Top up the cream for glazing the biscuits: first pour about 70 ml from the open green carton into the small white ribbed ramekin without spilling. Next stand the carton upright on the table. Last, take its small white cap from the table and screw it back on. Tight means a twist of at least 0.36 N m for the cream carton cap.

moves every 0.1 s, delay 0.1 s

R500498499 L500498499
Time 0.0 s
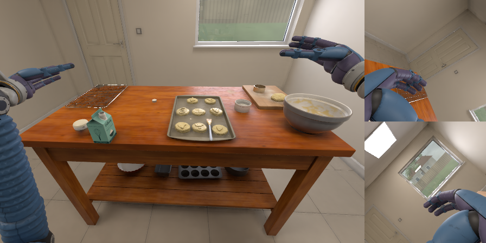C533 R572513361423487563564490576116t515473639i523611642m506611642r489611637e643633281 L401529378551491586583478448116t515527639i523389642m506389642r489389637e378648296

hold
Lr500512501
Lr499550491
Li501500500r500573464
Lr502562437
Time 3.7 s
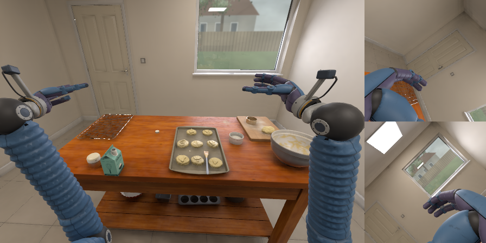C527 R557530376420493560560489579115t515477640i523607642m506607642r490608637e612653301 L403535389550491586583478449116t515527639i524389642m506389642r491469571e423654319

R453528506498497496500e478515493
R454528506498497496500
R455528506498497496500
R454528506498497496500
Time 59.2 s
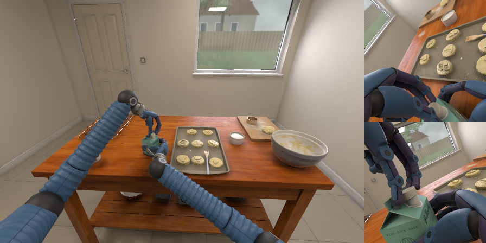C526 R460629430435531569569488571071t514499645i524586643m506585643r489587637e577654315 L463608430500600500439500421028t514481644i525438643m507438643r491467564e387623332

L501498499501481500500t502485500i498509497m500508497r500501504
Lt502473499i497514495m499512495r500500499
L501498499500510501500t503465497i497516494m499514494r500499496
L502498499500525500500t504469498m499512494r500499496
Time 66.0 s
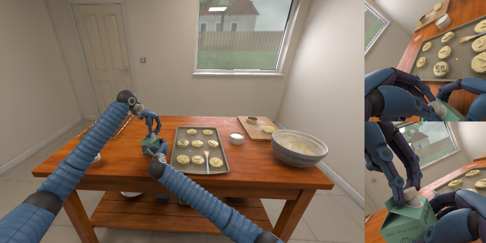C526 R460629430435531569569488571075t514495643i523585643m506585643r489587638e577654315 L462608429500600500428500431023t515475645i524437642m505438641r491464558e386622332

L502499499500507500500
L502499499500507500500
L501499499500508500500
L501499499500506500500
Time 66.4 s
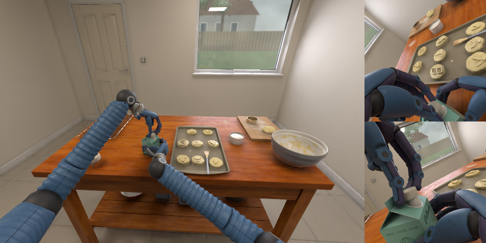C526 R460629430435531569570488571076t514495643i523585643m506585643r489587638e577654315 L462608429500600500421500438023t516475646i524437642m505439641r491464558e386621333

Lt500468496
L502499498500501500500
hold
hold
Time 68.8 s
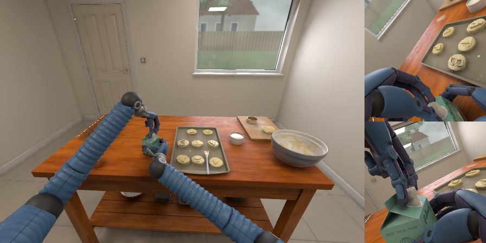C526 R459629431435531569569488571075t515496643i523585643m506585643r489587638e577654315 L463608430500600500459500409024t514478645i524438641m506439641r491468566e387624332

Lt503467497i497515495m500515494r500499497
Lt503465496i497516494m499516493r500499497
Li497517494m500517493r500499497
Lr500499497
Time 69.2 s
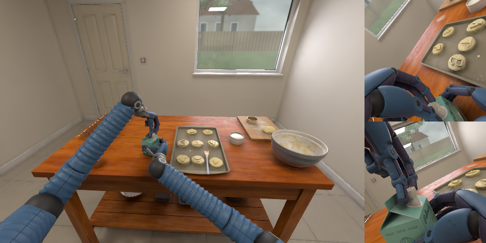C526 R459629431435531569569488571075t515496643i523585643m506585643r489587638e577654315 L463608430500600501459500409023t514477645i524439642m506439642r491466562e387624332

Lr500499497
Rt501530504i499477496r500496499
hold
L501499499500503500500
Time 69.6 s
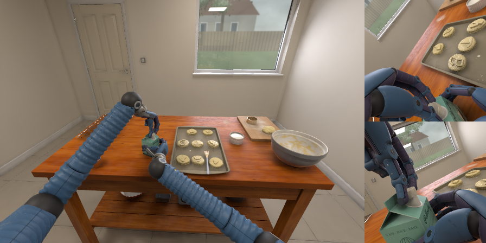C526 R459629431435531569569488571074t515496644i523585643m506585643r489587638e577654315 L463608430500600501459500409024t515477645i524439642m507439642r491465558e387624332

L501499499500506500500
L501499499500507500500t503465496m499517492r500499499
L501499499500507500500
L502499499500508500500
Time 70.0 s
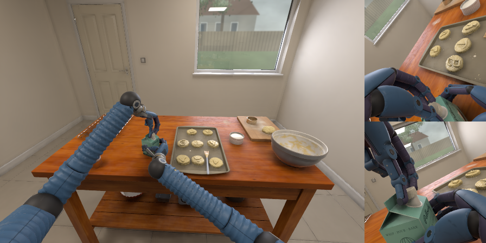C526 R460629431435531569569488571073t515497644i523585643m506585643r489587638e577654315 L463608430500600501452501412023t516477645i524439642m506439642r491465558e386623331

L502499499499508500500
L501499499499508500500
L501499499500508500500
L501499499500508500500t499465496
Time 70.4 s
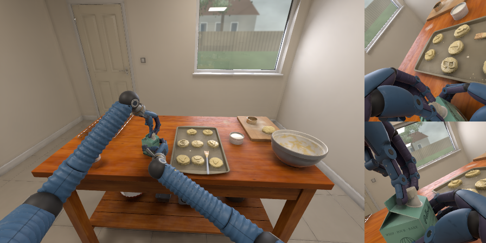C526 R460629431435531569570488571073t515497644i523585643m506585643r489587638e577654315 L463608430500600500443500418023t517477645i524439642m506440642r491464557e386623332

L502499499500508500500
L502499499500507500500
L502499499500507500500
Rt500528503i498476496m500486497 L501499499500508500500
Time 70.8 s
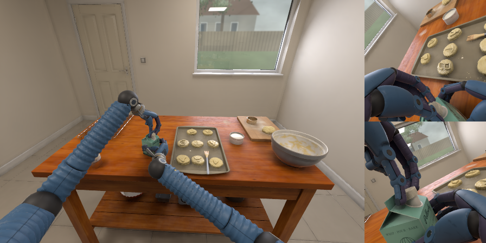C526 R460629430435531569570488571073t515497644i523585643m506585643r489587638e577654315 L463608430500600500435500424023t517477645i523438642m506440642r491464557e386622332

L501499499500508499500
L501499499500508500500t497465496
L502499498500508500500
L502499498500506500500
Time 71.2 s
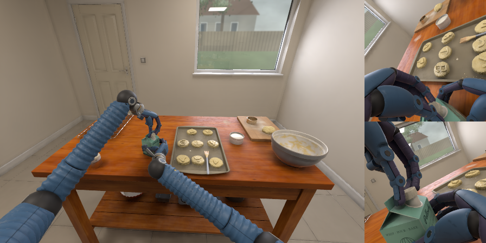C526 R460629431435531570570488571073t515497644i523585643m506585643r489587638e577654315 L463608430500600501428500431023t517477645i523438642m506440642r491464557e386622332

L502499499499504500500
L502499499499504500500
L502499499500504500500
Lt495465496
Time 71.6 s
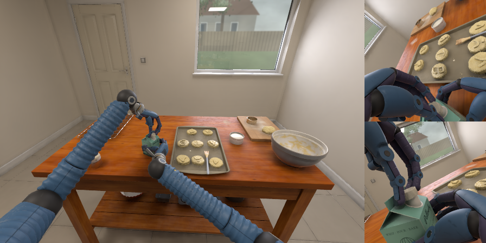C526 R460629430435531570570488570073t515497644i523585643m506585643r489587638e576654315 L463608430500600500424500435023t517477645i523438642m505441642r491464557e386621333

L501499499500503500500
L501499499500504500500
L501499499500504500500
L502499498500503500500
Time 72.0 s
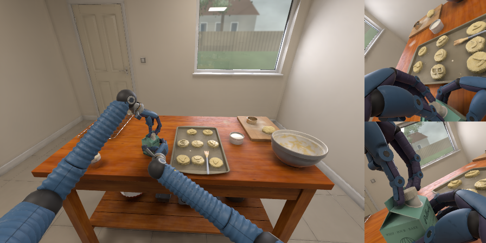C526 R460629431435531570570488570073t515497644i523585643m506585643r489587638e576654315 L463608430500600501422500438023t517477645i523438642m505441642r491464557e386621333

L502499498499503500500t494465495
L502499499499504500500
L502499499500504500500
hold
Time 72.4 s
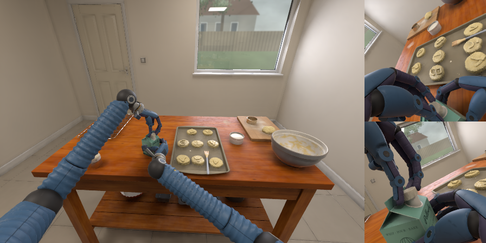C526 R460629431435531570570488570073t515497644i523585643m506585643r489587638e576654315 L463608430500600500420500440023t517477645i523438642m505441642r491464557e386621333

Lt493465496
hold
Rt499528503i499476496
hold
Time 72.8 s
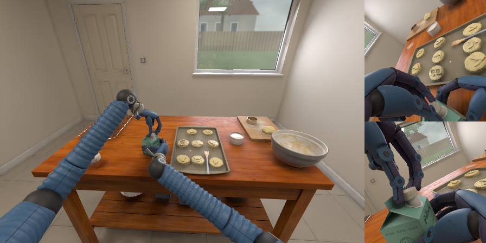C526 R460629431435531570570488570073t515497644i523585643m506585643r489587638e576654315 L463608430500600501420500441023t516477645i523438642m505440642r491464557e386621333

L501498499500500500500
hold
hold
hold
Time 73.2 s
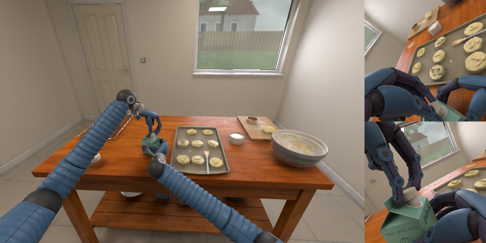C526 R460629431435531570570488570073t515498644i523585643m506585643r489587638e576654315 L463608430500600501420500440023t515477645i523438642m505440642r491464557e386621333

L501498499500500500500
hold
hold
hold
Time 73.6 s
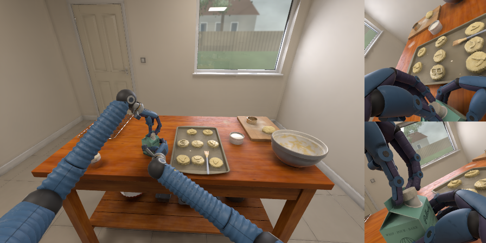C526 R460629431435531570570488570073t515498644i523585643m506585643r489587638e576654315 L463608430500600501421500439023t515477645i523438642m505440642r491464557e386621333

Lt496476498i499513495m500512494
Lt499493500i500504499m500504499
Lt500501500i500499500m500499500
hold
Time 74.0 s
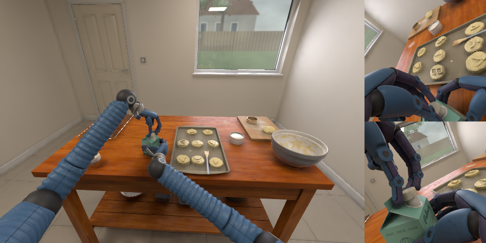C526 R460629430435531570570488570073t514498644i523585643m506585643r489587638e576654315 L463608430500600501421500439024t515478644i524438642m505440642r491464557e386621333

Lt499500500i499499500m500498500
Lt499500500i500499500
Lt498502500i500497500m500496500
Lt498507500i500494500m501492500r500502504
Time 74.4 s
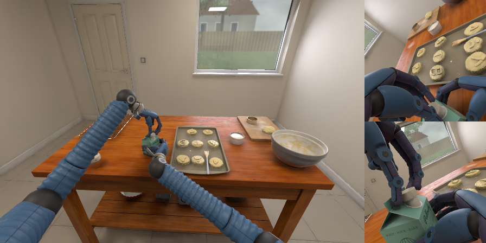C526 R460629430435531569570488571073t514498644i523585643m506585643r489587638e577654315 L463608430500600501420500439029t516480644i523436643m505438642r491464557e386621333

Lt498508500i500495500r500504508
Lt499508500i500498500m501496500r500503509
Lt499507499r500501507
Lr500501505
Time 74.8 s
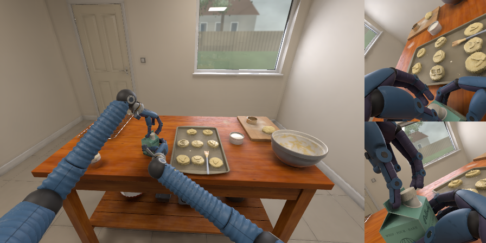C526 R459629430435531569569488571073t514497644i523585643m506585643r489587638e576654315 L463608430500600501420500440040t516486645i523431643m506431642r491468566e386621333

Rt500519502i499483498m500490498r500497500 Lt498508498i501497500m500497500
Rt500505501i500495500m500497500r500499500
Rt500499501i500501500m500501500r500501500 Lm500498500r500500501
Lt497506499
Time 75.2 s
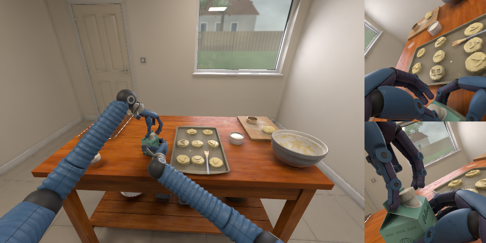C526 R459629431435531569570488571076t515495643i524586643m506586644r489587638e576654315 L463608430500600501420500440047t516490644i524429643m506428642r491469570e386621333

Rt499501500i500501500m500501500r500501500 Lt497505499
Rt500502499m500501500r500502500 Lt498503499
Rt499498498i500503500m500504500r500504500 Lt499501500
Rt500495499i499510499m500510499r500509500 Lt499500500
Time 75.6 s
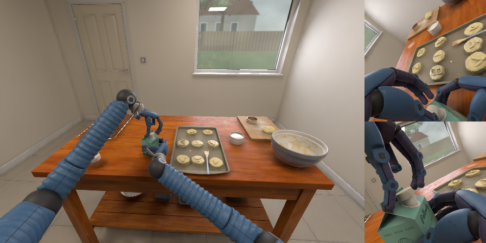C526 R459629430435531569569488571080t515493643i524588643m506588644r489589638e577654315 L463608430500600501420500440050t514493644i524428643m506428642r491469570e386621333

Rt500485498i499516499m500515499r500512500 Lt499499500
Rt500480495i499515499m500514499r500512500
Rt501486496i500508499r500509500 Lt500498500
Rt500495499i500502500 Lt501497500
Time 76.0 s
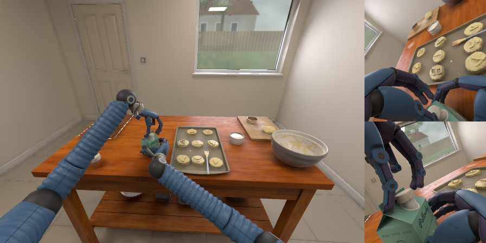C526 R460629430435531569569488571112t514477640i523605642m506604643r489603638e577654315 L463608430500600501420500440049t513492644i524428643m506428642r491469570e386621333

Rt500502501
Lt501499500
Rt500502501 L501498499500499500500t501500500
L502499498500495500500
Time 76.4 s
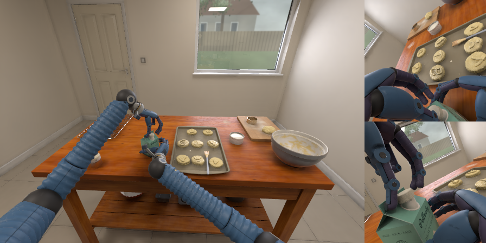C526 R460629430435531569569488571114t515477640i523605642m506605642r489606638e577654315 L463608430500600501420500440046t514489644i524428643m506428642r491469570e386621333

L502498498500491500500t500502500i500498500m500499500
L502495498500491500500t500505500i500495500m500495500
L501490499500493500500t500507500i500493500m500493500
L501482499500493500500t500506499
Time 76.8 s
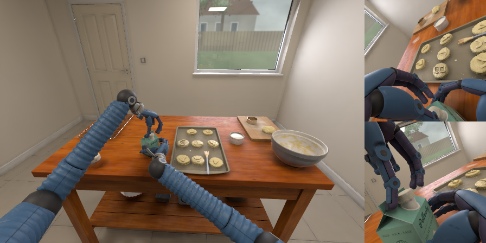C526 R460629430435531569569488571113t515478641i523605642m506605642r489606638e577654315 L463607429500600500427500431052t515492644i524425643m506425642r491469570e386621332

L500475498500490499500t500501500i500499500m500499500
L496471494501486497500t500503499i500498500m500498500
L492473489503484495500t500505499i500495500m500495500
L488477485504484493500
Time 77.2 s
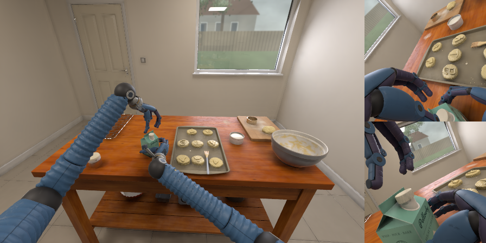C526 R459629430434531569569488571113t515478641i523605642m506605642r489606638e577654315 L462598428503600501440503420061t515496643i524421643m506421642r491469570e385618334

L485482483505485491500
R504495498 L484484482506485490500
R507491495 L484486481506485489500
R514485492 L485485481506485489500
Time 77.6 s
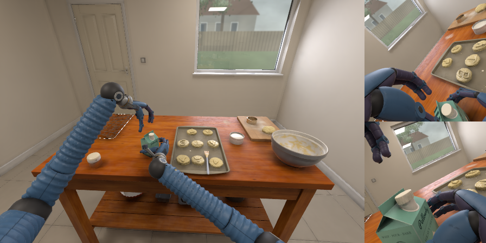C526 R460628430435531569569488571113t515478641i523605642m506605642r489606638e577654315 L456590422515598511461517410069t515501643i524417643m506416642r491469570e380623328

R519479489e516497501 L485485481505485490500
R523475487e519495501 L486484481505485490500
R524472486e519495501 L486485481505485490500
R524470486e519495502 L485486481505486490500
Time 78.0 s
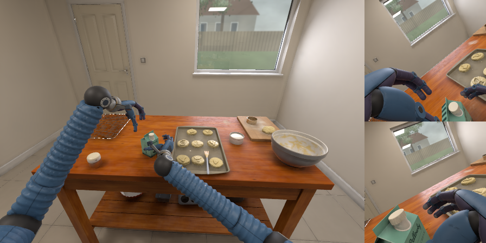C526 R468620426435531569569488571113t515478641i523605642m506605642r489606638e584654315 L450585415527593524485528405069t515501643i524416643m506416642r491469570e375629319

R524467485e519493503 L486487482505486490500
R526463485e519491504 L488488485505488492500
R525461485e518490505 L491490488504490494500
R522466487e515491505 L495494491502494496500
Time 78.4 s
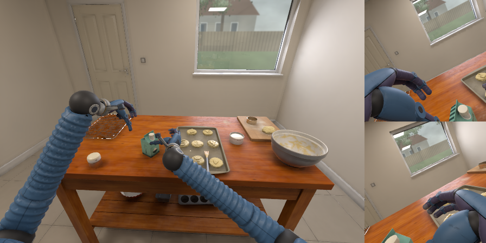C526 R478606420435531569569488571113t515478641i523605642m506605642r489606638e592651316 L444579410533587536507536407069t515501643i524416643m506416642r491469570e372635313

R518472490e511492504 L498495494501496498500
R512480493e508494503
R507488495
R504494497 L501499499500500500500
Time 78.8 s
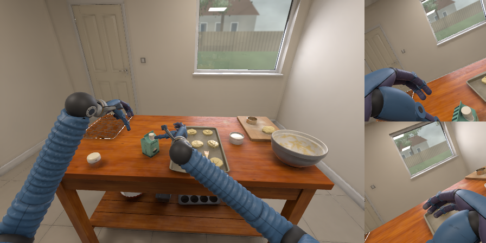C526 R484596416434531569569488571113t515478641i523605642m506605642r489606638e597647318 L443578408534586539513537408069t515501643i524416643m506416642r491469570e372637311

hold
R501498499
hold
hold
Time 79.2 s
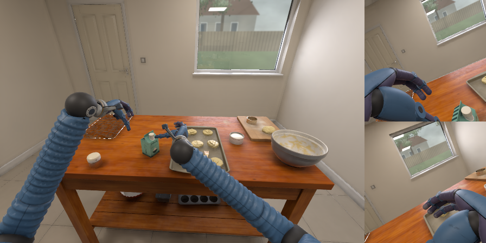C526 R485595416435531569569488571113t515478641i523605642m506605642r489606638e598647318 L443578408534585539513537408069t515501643i524416643m506416642r491469570e372637311

hold
hold
R502498499
hold
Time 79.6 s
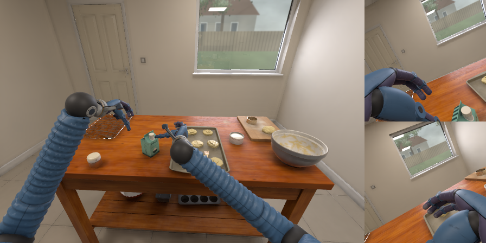C526 R485595416435531569569488571113t515478641i523605642m506605642r489606638e598647318 L443578408534586539513537408069t515501643i524416643m506416642r491469570e372637311

hold
hold
hold
hold
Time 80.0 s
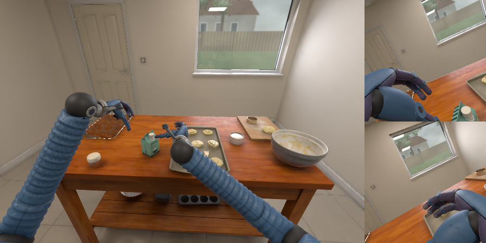C526 R485595416434531569569488571113t515478641i523605642m506605642r489606638e598647318 L443578408534586539513537408069t515501643i524416643m506416642r491469570e372637311

hold
hold
hold
hold
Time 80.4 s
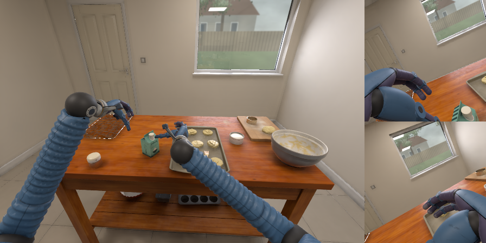C526 R485595416434531569569488571113t515478641i523605642m506605642r489606638e598647318 L443578408534586539513537408069t515501643i524416643m506416642r491469570e372637311

hold
hold
hold
R501498499
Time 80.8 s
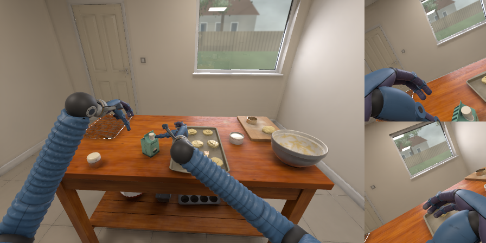C526 R485595416435531569569488571113t515478641i523605642m506605642r489606638e598647318 L443578408534586539513537408069t515501643i524416643m506416642r491469570e372637311

hold
hold
hold
hold
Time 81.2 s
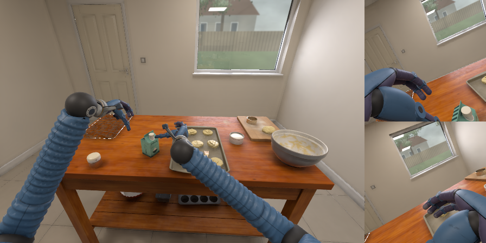C526 R485595416435531569569488571113t515478641i523605642m506605642r489606638e598647318 L443578408534586539513537408069t515501643i524416643m506416642r491469570e372637311

done
